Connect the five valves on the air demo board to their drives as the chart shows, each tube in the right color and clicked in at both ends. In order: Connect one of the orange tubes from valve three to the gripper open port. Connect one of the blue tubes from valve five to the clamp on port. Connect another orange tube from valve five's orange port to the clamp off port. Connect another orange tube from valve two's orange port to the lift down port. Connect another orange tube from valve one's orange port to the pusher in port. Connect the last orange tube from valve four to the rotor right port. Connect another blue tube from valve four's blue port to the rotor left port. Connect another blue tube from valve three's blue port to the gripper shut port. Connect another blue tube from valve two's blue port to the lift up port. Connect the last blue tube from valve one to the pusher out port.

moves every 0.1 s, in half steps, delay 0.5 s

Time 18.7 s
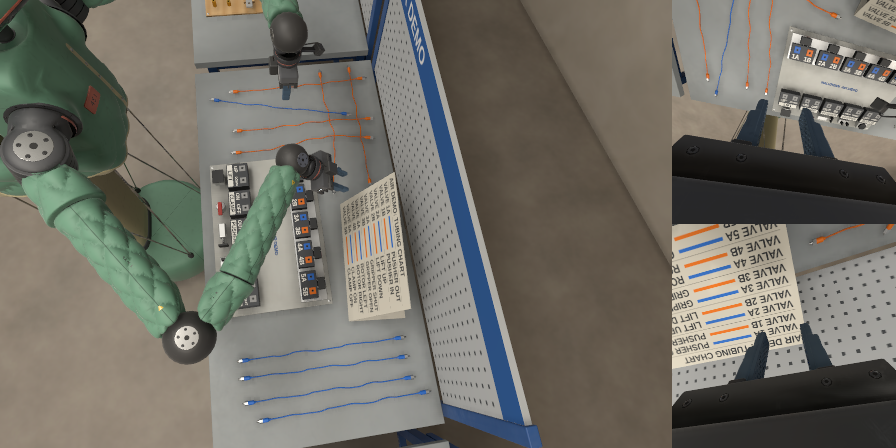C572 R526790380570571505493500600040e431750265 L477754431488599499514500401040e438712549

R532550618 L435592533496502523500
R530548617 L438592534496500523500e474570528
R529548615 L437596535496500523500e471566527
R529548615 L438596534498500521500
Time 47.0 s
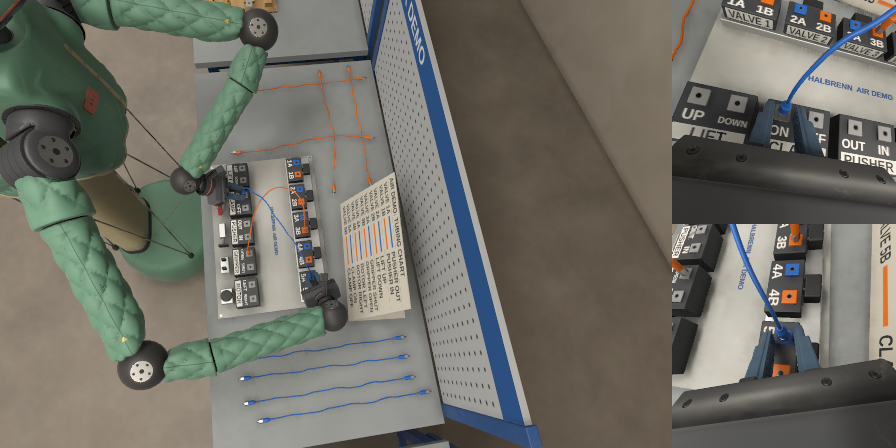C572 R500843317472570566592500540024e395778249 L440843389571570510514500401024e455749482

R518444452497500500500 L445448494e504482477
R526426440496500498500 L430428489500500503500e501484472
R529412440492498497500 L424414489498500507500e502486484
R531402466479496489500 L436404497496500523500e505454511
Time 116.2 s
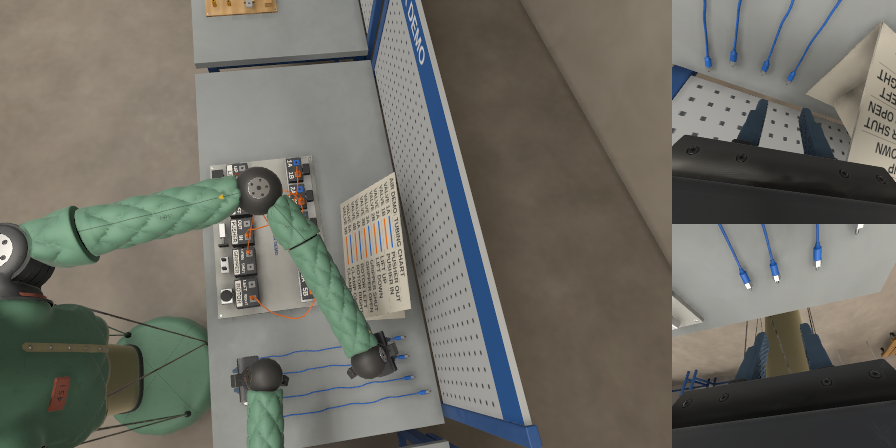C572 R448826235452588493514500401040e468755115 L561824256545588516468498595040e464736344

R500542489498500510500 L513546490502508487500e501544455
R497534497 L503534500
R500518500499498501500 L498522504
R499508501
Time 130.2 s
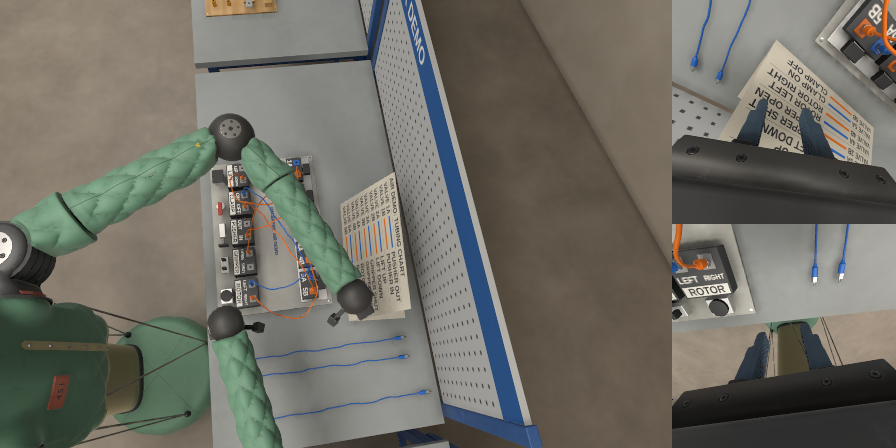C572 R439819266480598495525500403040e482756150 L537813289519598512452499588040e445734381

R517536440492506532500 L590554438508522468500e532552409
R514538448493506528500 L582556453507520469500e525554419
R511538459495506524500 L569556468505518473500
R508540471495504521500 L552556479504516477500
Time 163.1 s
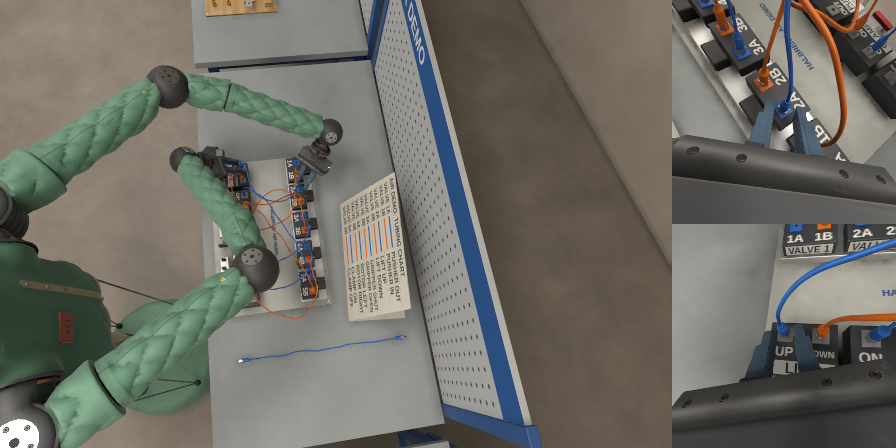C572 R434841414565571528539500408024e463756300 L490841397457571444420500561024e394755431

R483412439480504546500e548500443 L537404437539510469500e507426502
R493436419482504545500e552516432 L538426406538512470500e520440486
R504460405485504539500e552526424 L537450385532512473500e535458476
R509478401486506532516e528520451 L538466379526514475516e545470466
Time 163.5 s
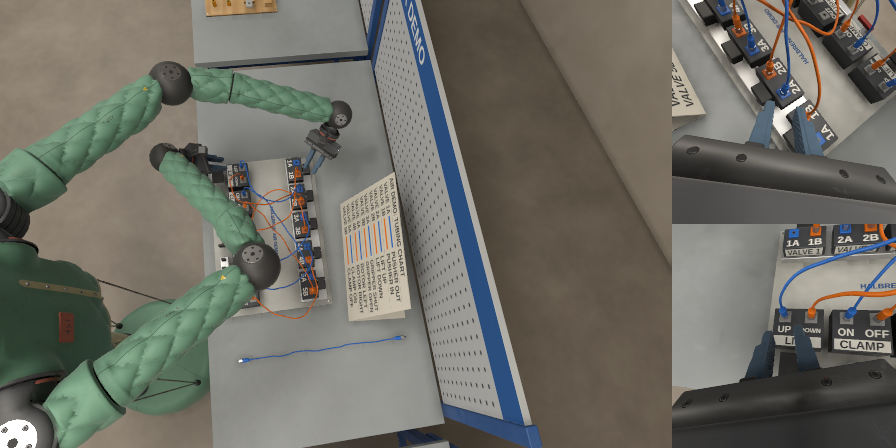C572 R422827409563573527539500408024e464749301 L498827407459573446421500561024e398747429

R510492400488506528500e543538418 L535480377522514479500e551480458
R510498397489504527500e545544408 L532486371519512482500e562484452
R512504393491504525500e543544402 L531494369516512482500e564492445
R510504394491504522500e538536404 L531494367516512482500e567492440
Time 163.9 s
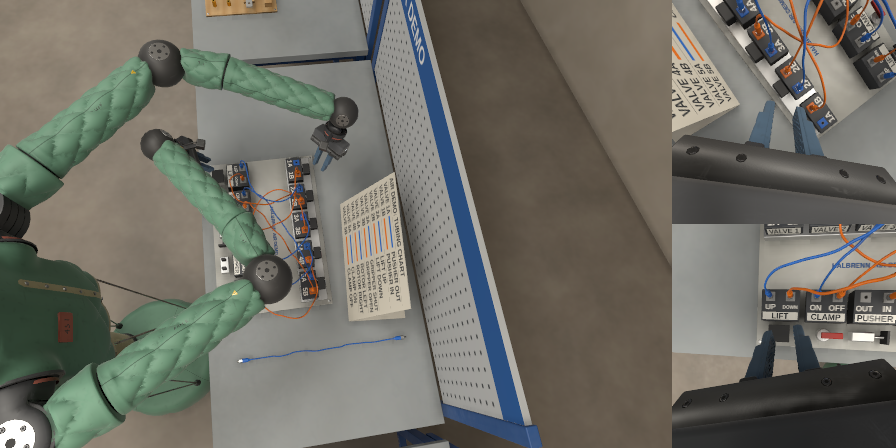C572 R417810397540590516537500407024e473747290 L506808397472591468425500566024e398730432

R512508393492504521500e536538398 L531498367516514482500e568496436
R515510393492504521500e531538393 L531502367516514482500e570498429
R516512392491506522500e529536388 L532504368515514481500e570502423
R515512393491506522500 L534504369515512481500e569504419
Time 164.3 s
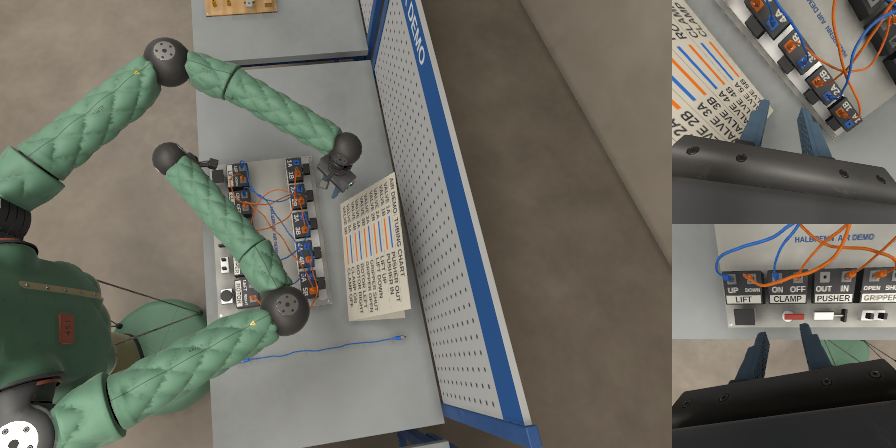C572 R419807377521597508534500406040e483753273 L513804373485598486431499573040e405723425

R515514393492504521500 L534508372513512482500e568508414
R516514389492504521500 L534512369512514481500e569504404
R518516387492506524500 L536514372512514481500
R519518383492506524500 L539516370513514479500
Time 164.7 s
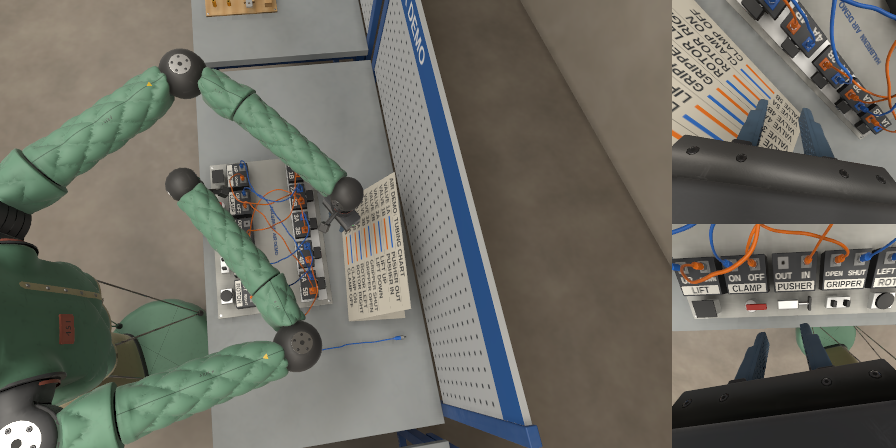C572 R422808356506600502532500405040e490759253 L520804346496600498438499579040e417719414

R523518382492504524500 L543518371512516478500e563520389
R523522379492504524500 L546522374511516476500e559520384
R523524379494506525500 L550524384512516475500
R526526376492506527500 L556530390512518475500
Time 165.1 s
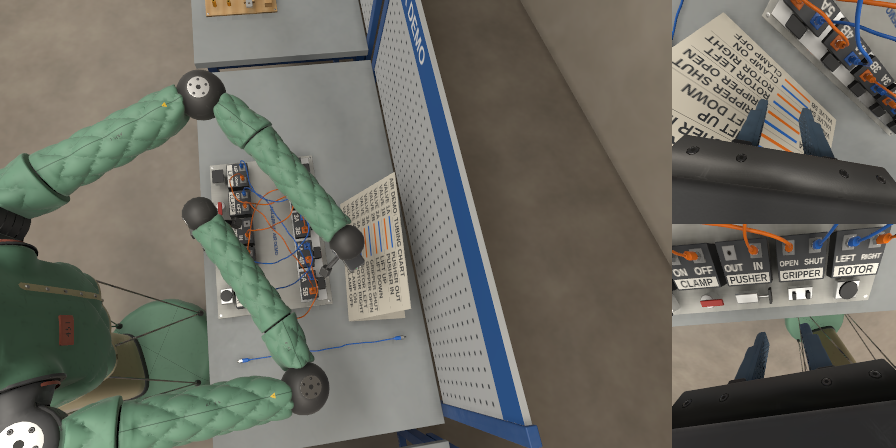C572 R425811335491600497528500404040e494765229 L527806320510599507446499584040e430717397

R529528376492506527500 L561534407511518473500e539544392
R532532379492506527500 L566538424509518475500e530544400
R535536379491506528500 L575546446508518473500
R536538381492506529500e447486365 L580552463508518473500
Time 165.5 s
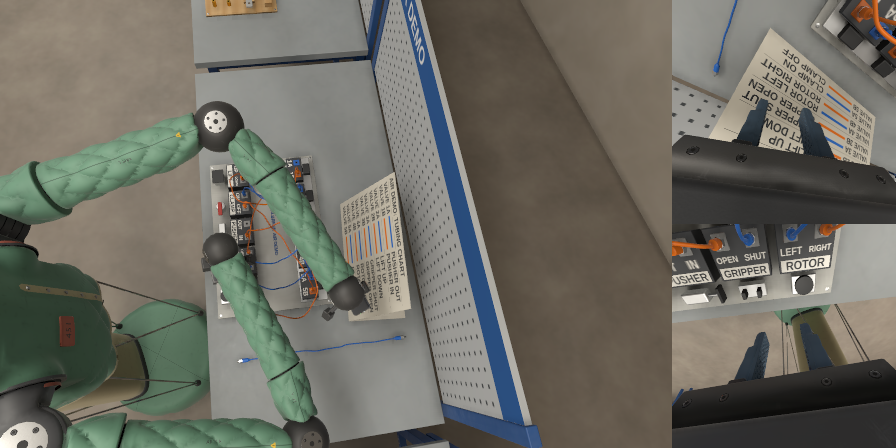C572 R430816310474596494525500403040e493770200 L536811293526596514455499589040e442718376

R536540389493506528500e448484384 L580556485508518473500
R534542399494506525500e452488405 L578558498506518475500
R529546415495504524500 L569560509505516476500
R523546434495504521500 L555556512504514477500e498588463
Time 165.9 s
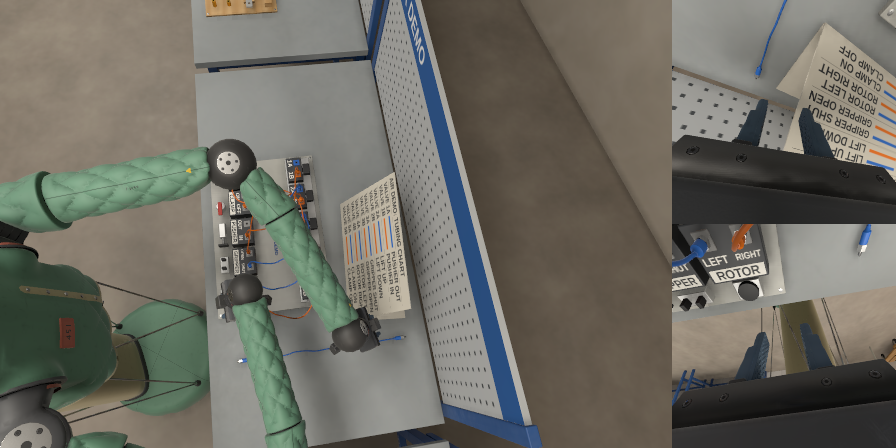C572 R436822284456590491521500402040e486771167 L548818272543589517466499594040e449723355

R515546458495502515500 L536554512502512482500e494592476
R508544479497502508500 L518548510502508487500e491586481
R500536492498500504500 L507538510e494562476
R497522497 L498524507e495542477
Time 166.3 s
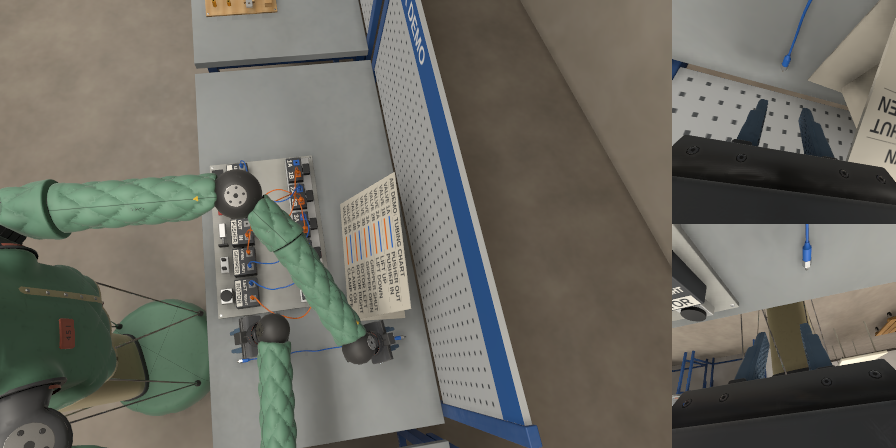C572 R444832258437577490516500401040e472768139 L567832266562577514479498598040e452736341

R496510501500500500500 Le498528477
R496502501
L497496503
hold
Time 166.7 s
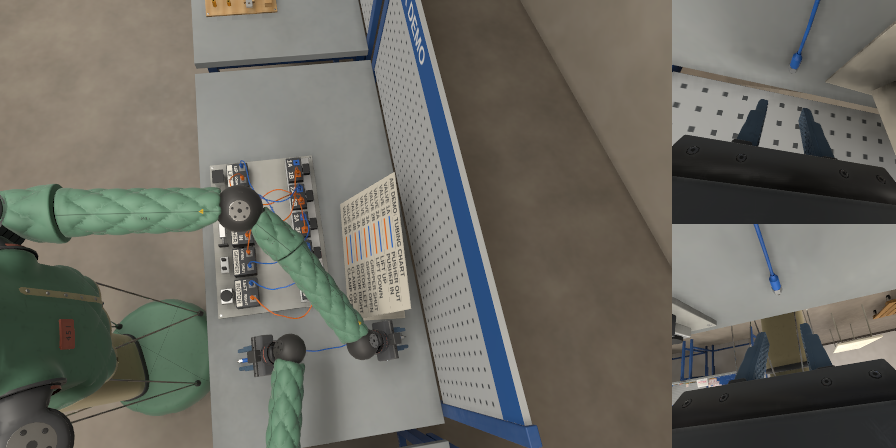C572 R447840251430570490514500401040e469770136 L574842267570571511486499599040e451747340

hold
hold
R497498503 L497496503
R498498504 L497498506
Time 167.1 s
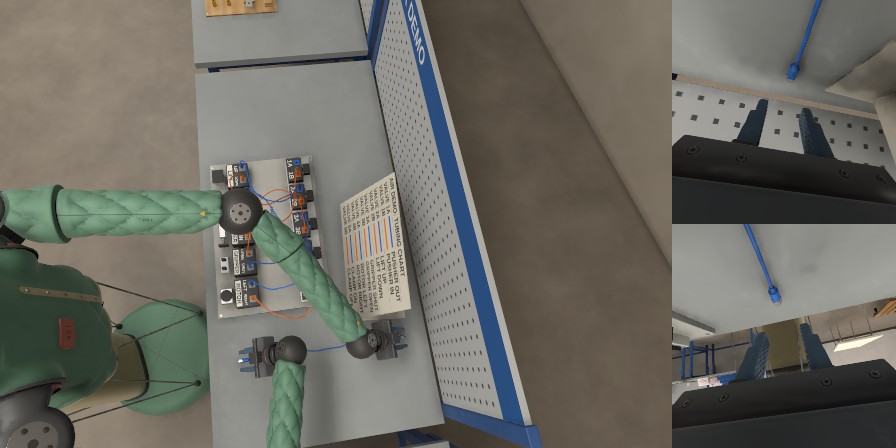C572 R447844250429570490514500401040e469771136 L574845267571570511486499599040e450750339

R498498504
L496496504
R497498503
L496496501
R496500501500500500481e503512503 L496500501500500500481
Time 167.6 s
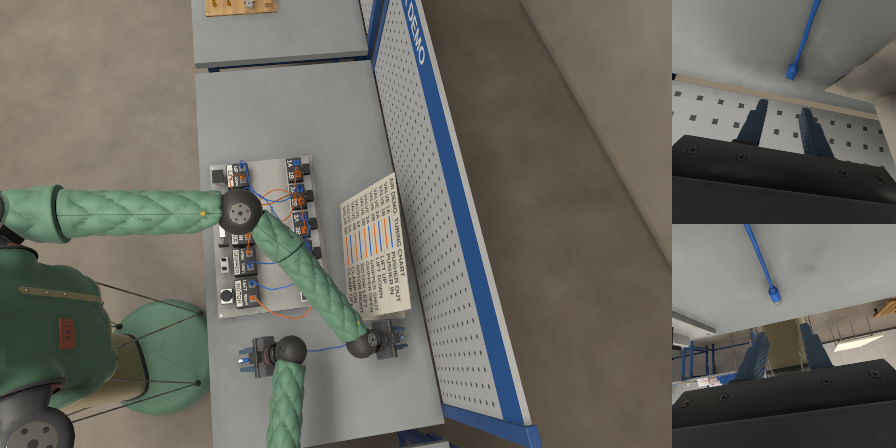C572 R447844250429570490514500401040e469771136 L574845268571570511486499599040e450750339

R494508500 L494506500
R493520501500500497500 L494516500
R493534501 L494526500499500501500
R492546500 L493540501
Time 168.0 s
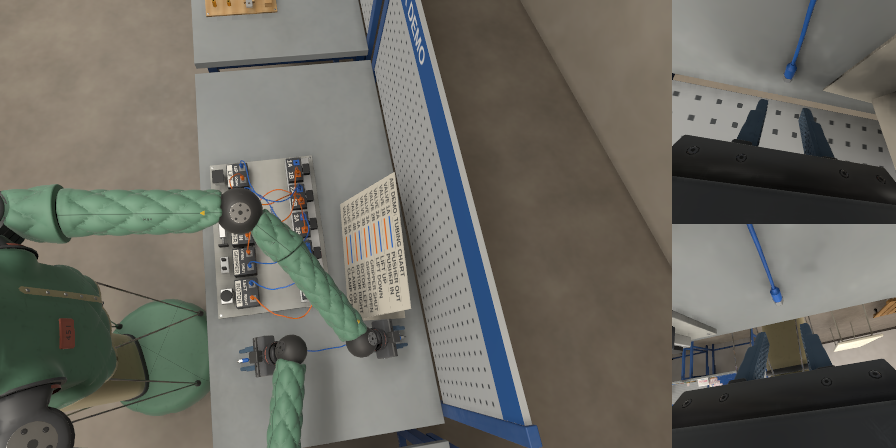C572 R447844251429570490514500401040e469771136 L574845268571570511486499599040e450750340

R494544500 L494538500
R499536501 L496530501
R499524501501500499500 L494518500499500499500
R496514501 L496512501
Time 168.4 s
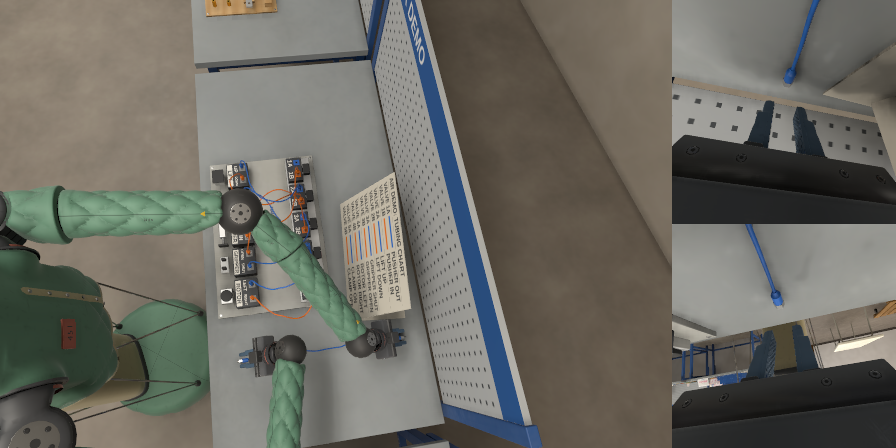C572 R447846251429570490514500401021e469773136 L574847268571570511486499599021e450752340

R496504501
R499500501
R499498501500500500479 L496496501500500500479
hold
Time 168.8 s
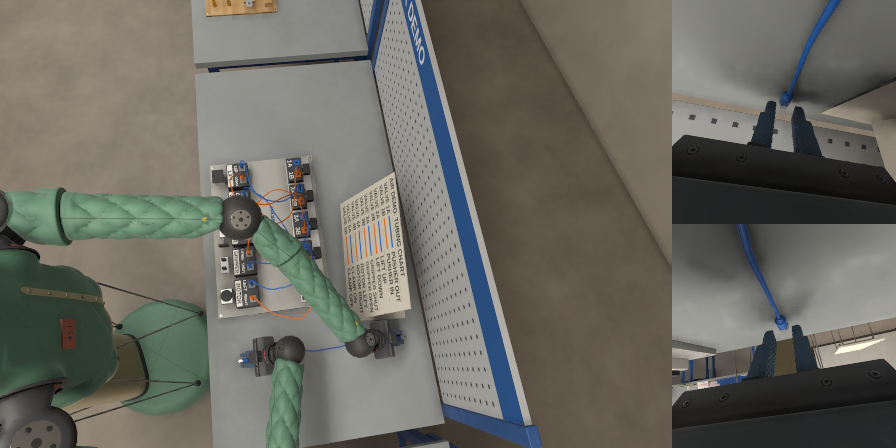C572 R446855251430570490514500401021e469777138 L574855268570571510486499599021e449758337

hold
hold
hold
hold
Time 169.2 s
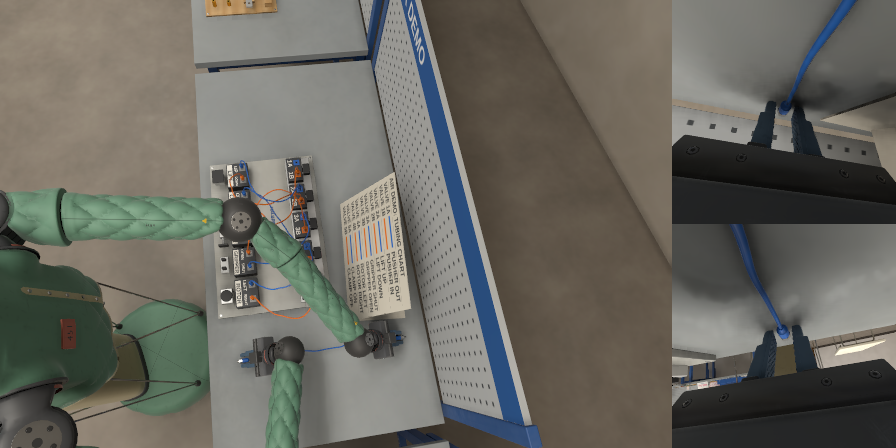C572 R446857251430571490514500401021e468778138 L574857268570570510486500599021e449760337

R497484500 L497482500
R499468501500500497500 L496466501499498501500
R498444504502498493500 L491440503500496506500
R497424508500498489500 L483422502498492513500e509458497
R497408517502498482500 L466402499497488520500e508442506
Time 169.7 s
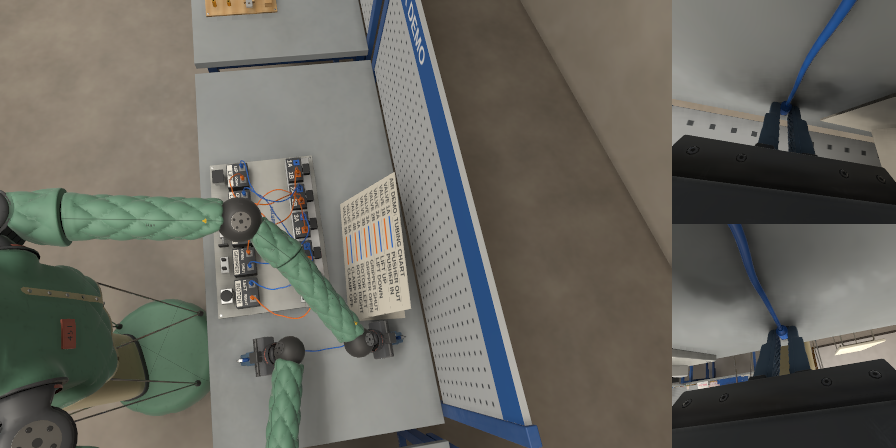C572 R446857251430570490514500401011e468778138 L574857268570570510486500599011e449760337

R496396528504496475500 L449386501493482528500e507438516
R496392539505494468500e528458518 L432380506491478534500e505438526
R494394547507494466500e533460532 L423384512489478535500e499442528
R495396556508494465500e538462544 L419388527488476536500e495448541
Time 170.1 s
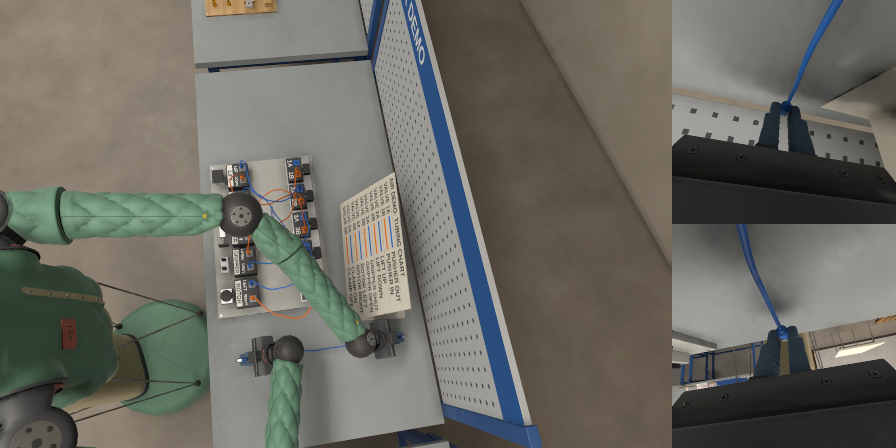C572 R446850251432573490515501401011e468776137 L573850268568572511485500599011e449756339

R495402562507494463500 L417394543486476538500
R495410568505494465500 L419406563483476538500
R494414575508494465500 L421412580483476538500
R491426578509494466500 L428428595483476535500e471486580
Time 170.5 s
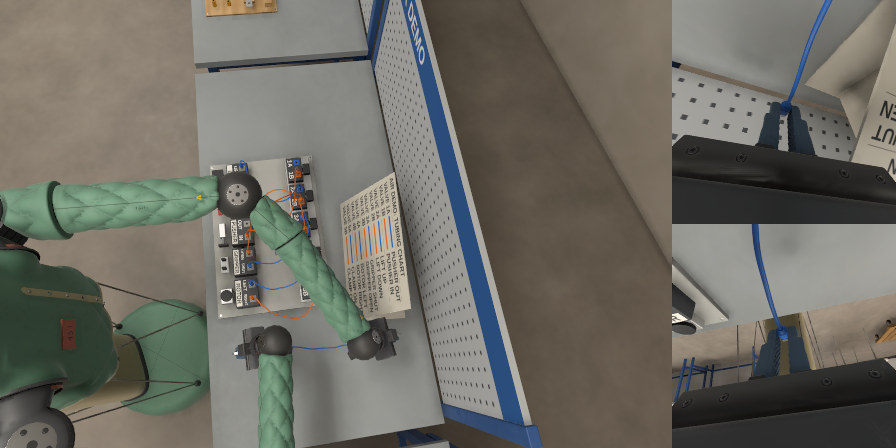C572 R446830257448585491517500402011e472768137 L563828269552584515472500596011e450740346

R489436576508494468500 L433438604483478532500
R489446576508496471500 L436448610482480528500
R488456577508496471500 L439458616482480528500
R486460579509496472500 L443464623481480526500
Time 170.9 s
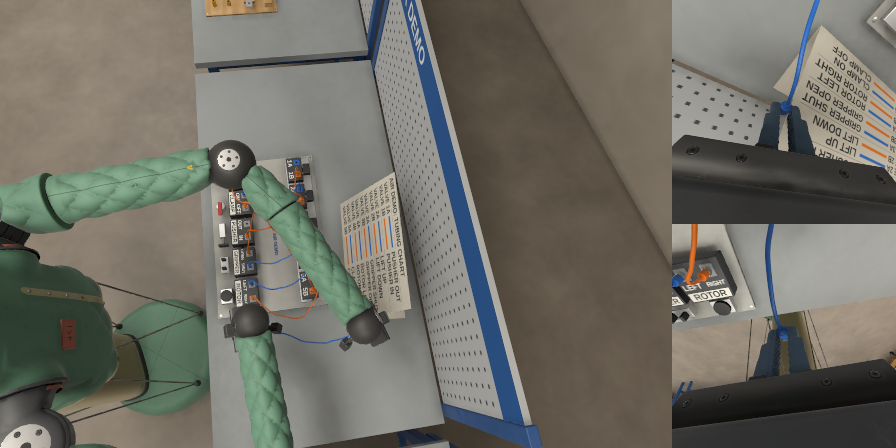C572 R446810270471595493522500402011e481761149 L547808278527596512457501590011e447728361

R486468576508494473500 L445472623481482523500
R486474579508494473500e522482600 L448478629482480522500e447508580
R486480579506496475500e518484598 L451484629484482521500e447504572
R485484577508496476500e511486597 L454488629482482519500e446516568
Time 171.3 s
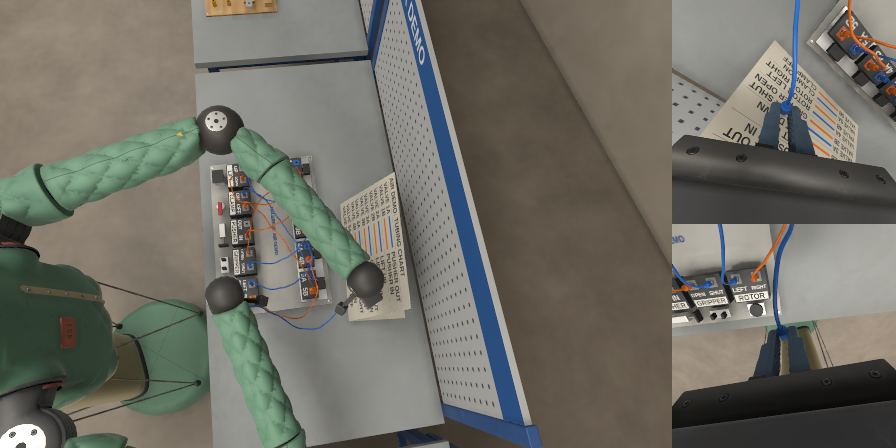C572 R445798286493600498525500403011e491756168 L534796299506600503444501583011e440725381

R482490574508496476500e511466591 L454494626481484518500e446530565
R482494577508496476500e510446595 L455498627483484516500e446530562
R482498577509496478500e503456593 L457502626484484515500e448532549
R484502576508496479500e497480588 L458506627484484515500e449532548
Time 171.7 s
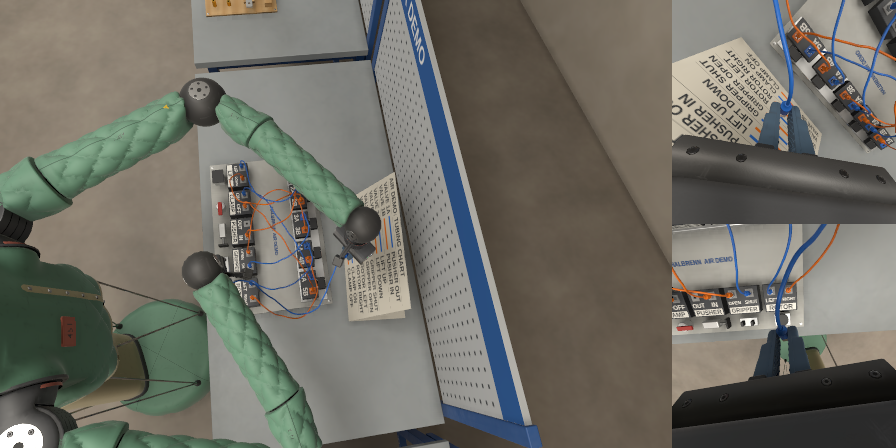C572 R443792302512599504529500404011e497752190 L524791325490599490433500574011e428727402

R482506572508496479500e493498583 L460508623483484514500e452532540
R484510573508496479500e490484586 L462512623483484514500e454532535
R482514572511496479500e490456586 L461516622483486514500e460534527
R484518570511496479500e488458583 L462520621483486511500e464536523
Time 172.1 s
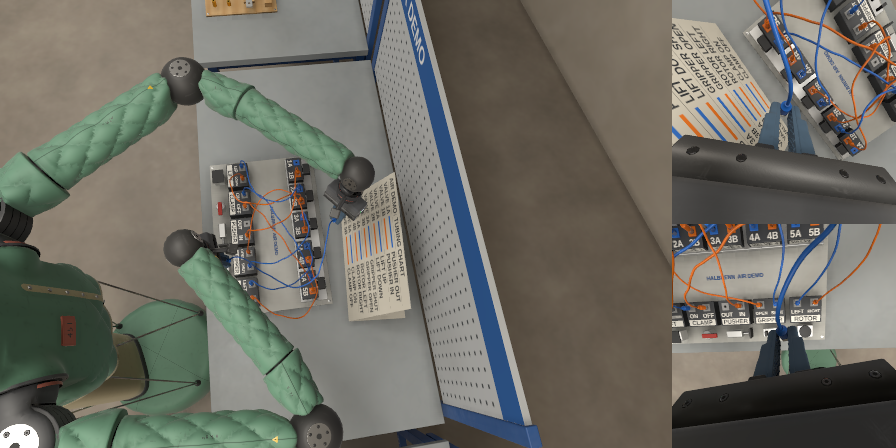C572 R440791318528595509531499405011e500744211 L516790351480595476425500566011e414729418

R482522569509494480500e482486580 L464526619484484509500e465536519
R484534567506496480500e478512579 L464536619483484511500e478540512
R484544565509496480500e474520577 L467544614483486511500e484540504
R485560560509496480500 L469560601484488509500e496550496
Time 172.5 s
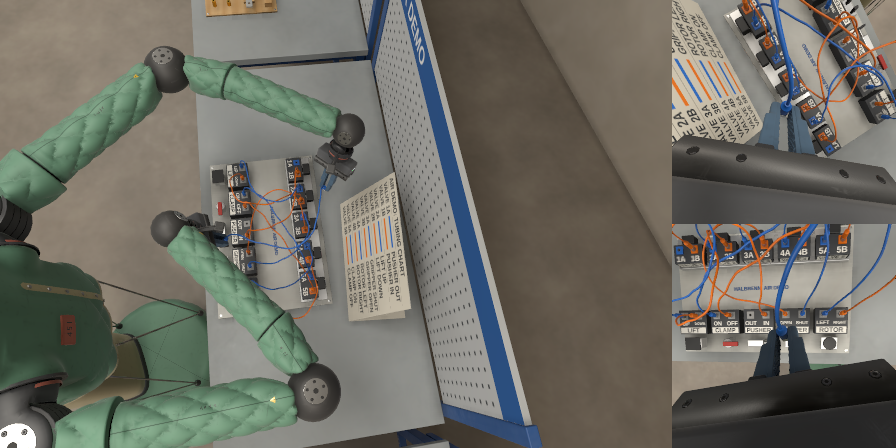C572 R437793334542590514533499406011e498740231 L508793377474589462418500557011e400734429

R487574553509496483500 L470574591486488508500e506556489
R493588539506496486500 L474590569487488507500e510562482
R501598530506496489500 L473598550489490505500e518564478
R515592519505498490500 L470592523493494504500e509556480
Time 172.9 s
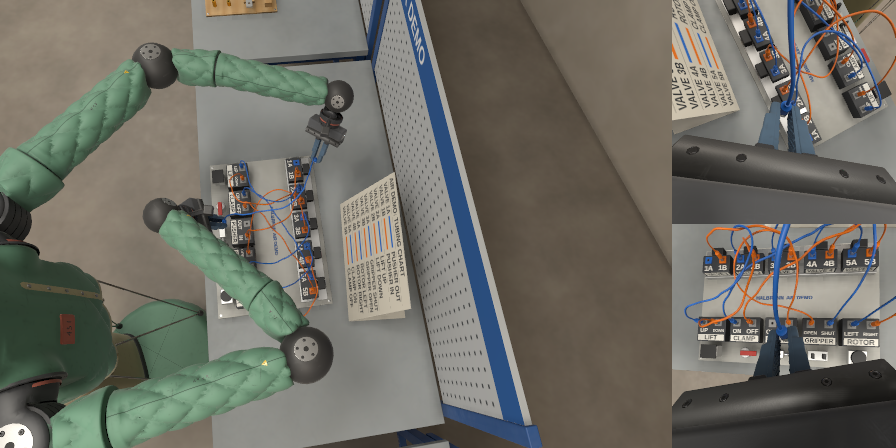C572 R434800348554582520536499407011e495735250 L501799402472581448412501548011e390739436

R527580511504498493500 L463580507496496501500e502550487
R535562505 L459560497
R535544502 L456542494
R531526501 L466522493
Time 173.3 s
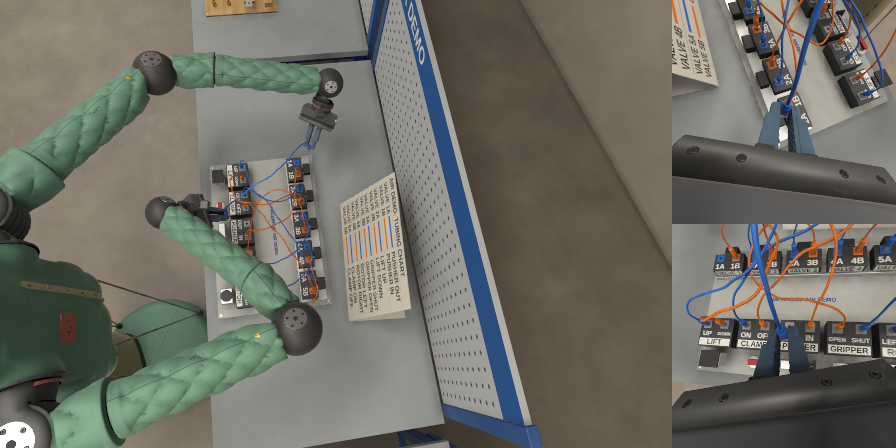C572 R433816359562574525538499408011e489742264 L496816420473573438408500540011e386749438

R523512501 L475512494
R511502500 L486502497
hold
L500496497
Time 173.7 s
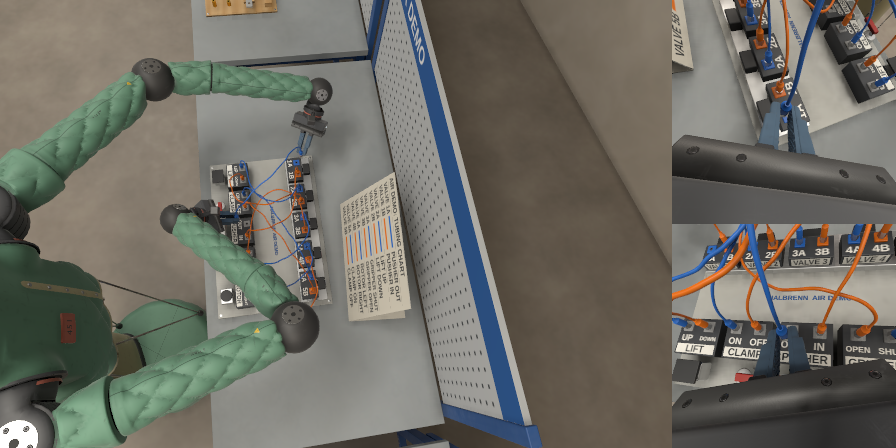C572 R440833362565571528539500408011e488751264 L487833423474571435407501538011e380758439

hold
hold
hold
R499498496 L497496494
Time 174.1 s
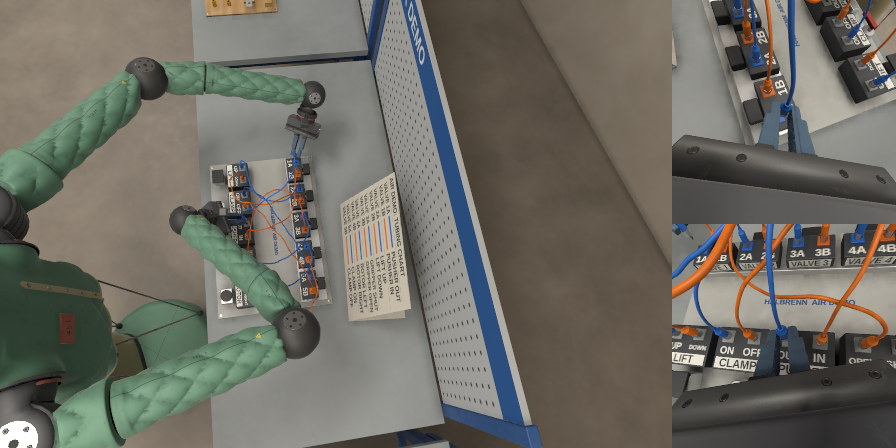C572 R443835363565571528539500408011e488751262 L484835422474571435407500538011e377759441

R499498493 L499496493
L499496493
R499496496
hold
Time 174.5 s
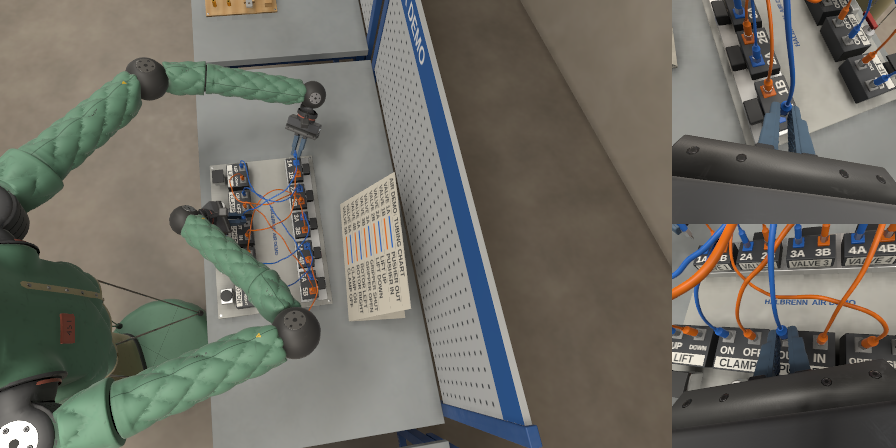C572 R443835363565571528539500408011e488751262 L484835422474571435407500538011e377759440

hold
R500502497 L500502497499500501500
R503514500500500497500 L503512500
R504524499502500496500 L503522500497500503500
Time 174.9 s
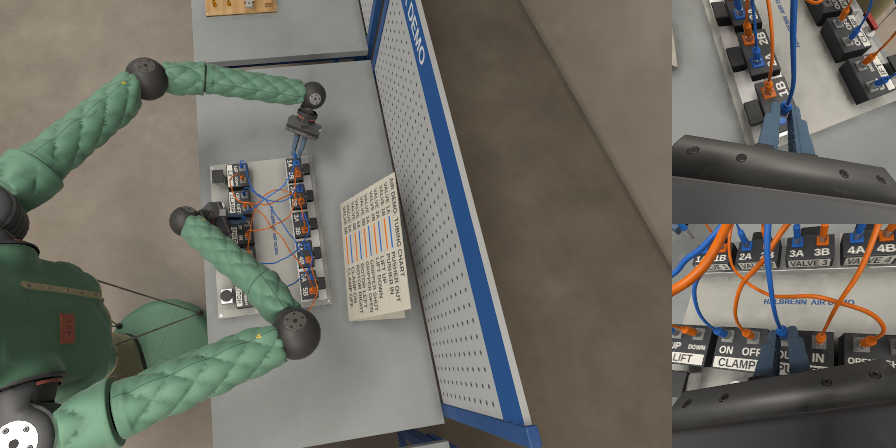C572 R443835362565571528539500408011e488752262 L484835422474571435407500538011e377759440

R501530499 L500528500
R500526497 L499526499
R497518497 L497516497
R497512497 L497510497
R500512497 L499512499
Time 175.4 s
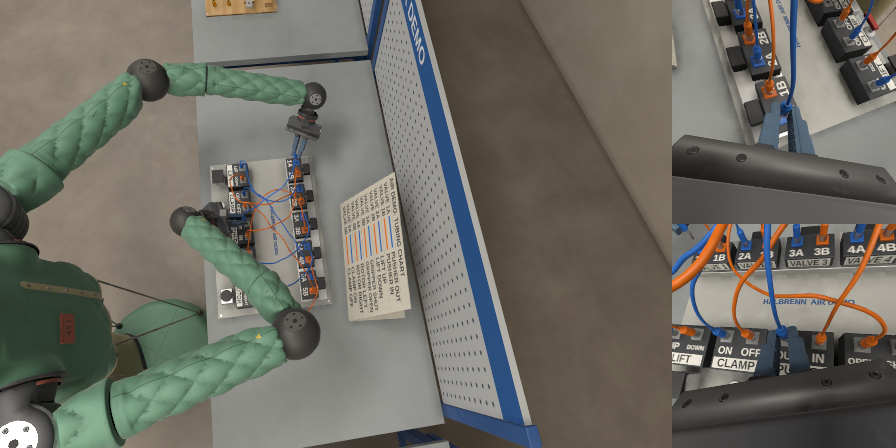C572 R443837362566570528539500408011e488753262 L485837422473570434407500538011e379761439

R500510497 L499512499
R500510497 L499512499
R500512497 L499514499
R500514497 L497514497
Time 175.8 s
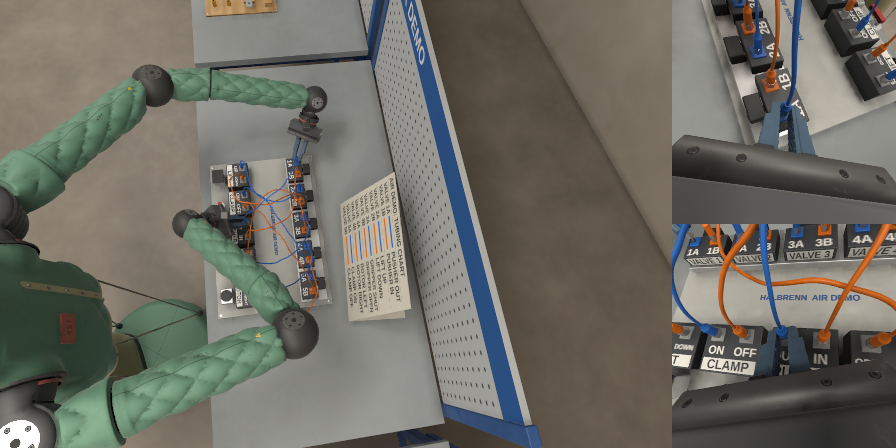C572 R444841362566569528539500408011e487756262 L485841422472569433407500538011e380763438

R500514497 L497516497
hold
R500508497 L499510499
R500512497 L499512499
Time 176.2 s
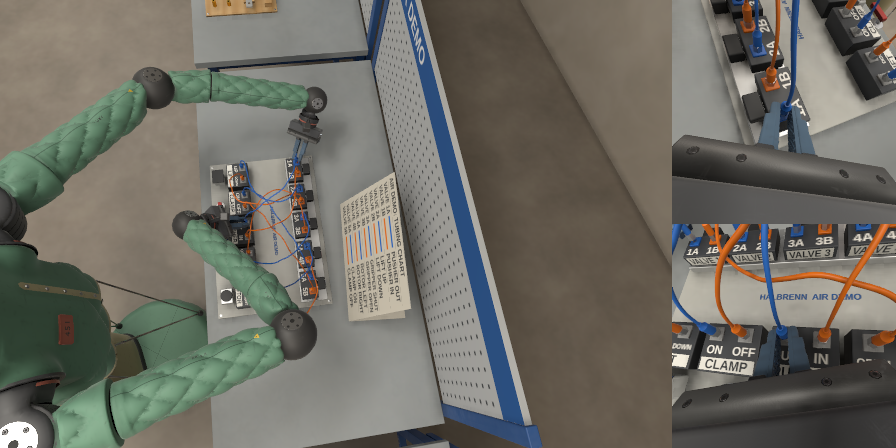C572 R443842362567569529539500408011e487757262 L485842422472569433408500538011e381765437

L499514499
hold
hold
R500504497 L497504497
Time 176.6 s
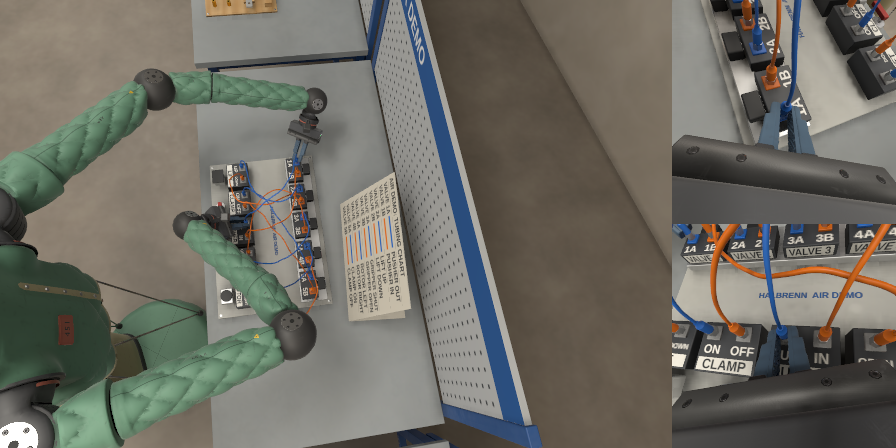C572 R444843362567569529539500408011e487758262 L485843422472568433407500538011e381765436

R500498497 L497496497
R500496497 L497494497
R500496497500500503513 L497494497504498499513
hold
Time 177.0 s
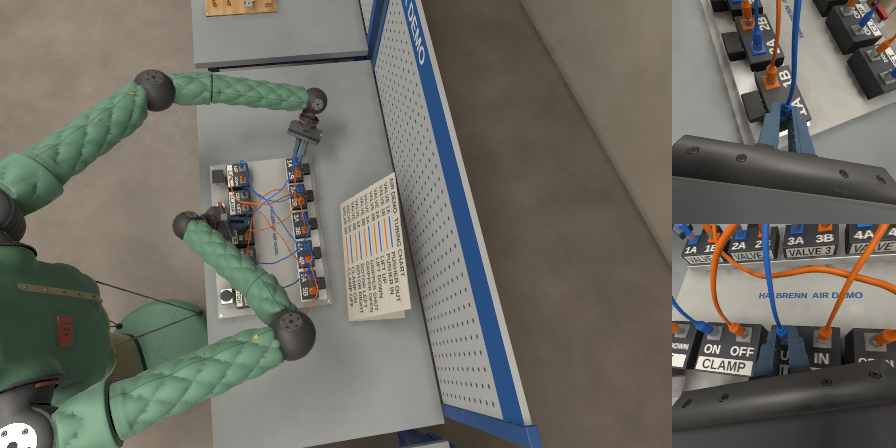C572 R443843362567568529539500408011e487758263 L485843422472568432408500538011e382766436

hold
hold
R496494496 L499494499
R490488493 L501488504
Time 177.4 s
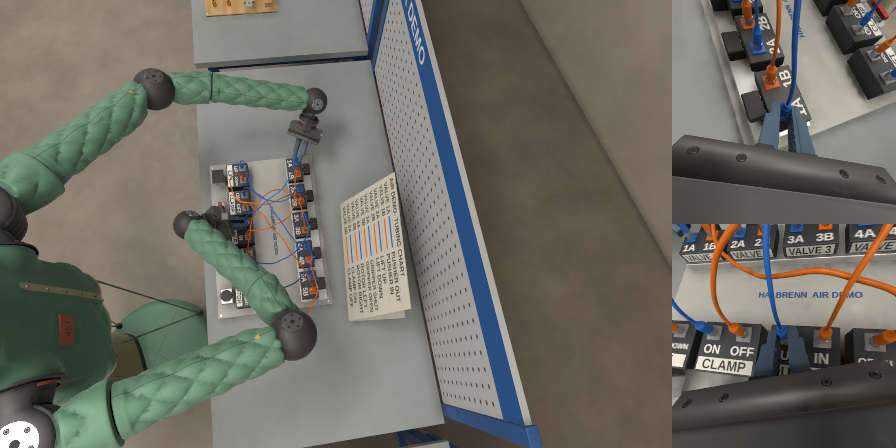C572 R444843362566570528539500408011e487758262 L485843422472569433408500538011e381765437

R481478488 L505478514
R465464483e497490511 L510462529
R451448477e495482518 L517446544
R437430471e495482518 L524428560
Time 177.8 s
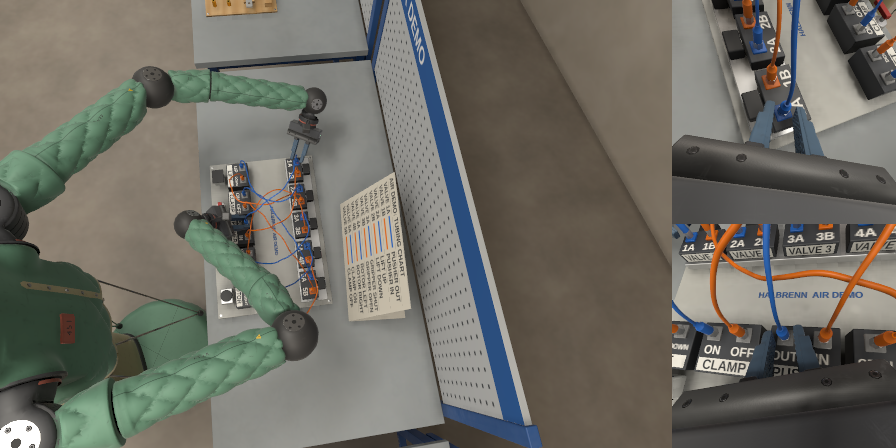C572 R444843363565570528539500408024e487758261 L485843422473570434407499537024e379765437

R433418470498500504500e498480513 L526416563504500499500
R440398474492500518500e506470497 L528396548520502492500
R457388483483502532500e516470476 L525386526534502487500
R469384488480502543500e520474462 L521380513544500483500
